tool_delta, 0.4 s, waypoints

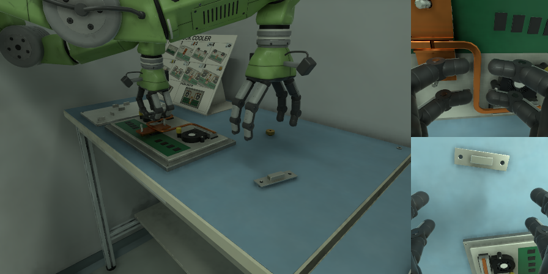R 121 183 502, 0 100 0, -83 0 -55, 109, tips 18 -62 147, 18 63 147, -18 63 147, -18 -63 147. L -153 246 742, -5 99 10, -66 -11 75, 16, tips 18 15 130, 18 -17 131, -18 -15 130, -18 15 130. Base. Camera 283, 0 39 92, 100 1 0

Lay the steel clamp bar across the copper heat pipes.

R514502515500501560476t500509500i500482498m500481498r500519498 L497564477501501500499t500500500i500501500m500499500r500500500 B500500500
